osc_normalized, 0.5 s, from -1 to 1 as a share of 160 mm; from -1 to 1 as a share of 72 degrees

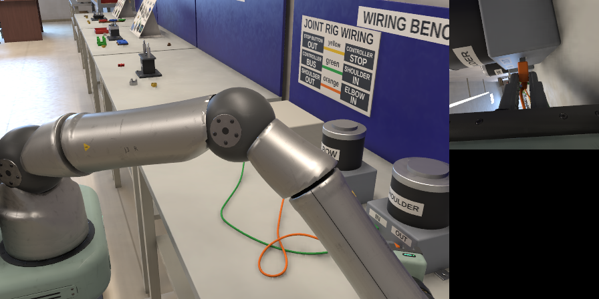R 598 -247 50, 47 87 -13, -11 -8 -99, 13. Base. Camera 124 -740 524, 30 86 -40, 94 -34 -1

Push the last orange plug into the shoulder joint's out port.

[0.046, -0.001, -0.001, 0.002, -0.004, -0.009, 1.00, 0.000, 0.000, 0.000]
